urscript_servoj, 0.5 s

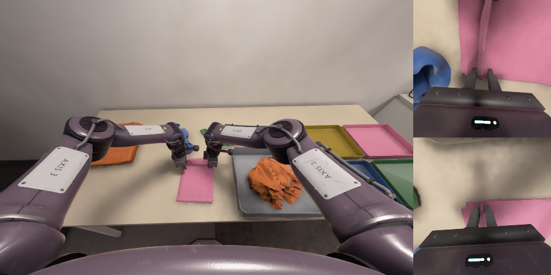R joints 76 -2 -125 48 -50 13 58, 544 -30 20, 0 9 -100, -100 0 0, 14. L joints 78 15 -126 60 -46 11 52, 544 114 19, 0 -9 -100, -100 0 0, 24. Torso joints 844. Base. Head 0 50. Camera 133 -15 754, 64 1 -77, 0 -100 -1
servoj([1.3236, -0.0274, -2.1891, 0.8325, -0.8753, 0.2319, 1.0158]) # right
rq_move(222) # right
servoj([1.3684, 0.2569, -2.1931, 1.0462, -0.8028, 0.1952, 0.9129]) # left
rq_move(199) # left
set_torso([0.844])
set_base([0.000, 0.000, 0.0000])
set_head([-0.0003, 0.8743])

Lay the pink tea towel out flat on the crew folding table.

servoj([1.3082, -0.0578, -2.2023, 0.7558, -0.8753, 0.2717, 0.9912]) # right
rq_move(155) # right
servoj([1.3609, 0.2286, -2.1969, 0.9827, -0.8104, 0.2305, 0.8939]) # left
rq_move(156) # left
set_base([0.000, 0.000, 0.0002])
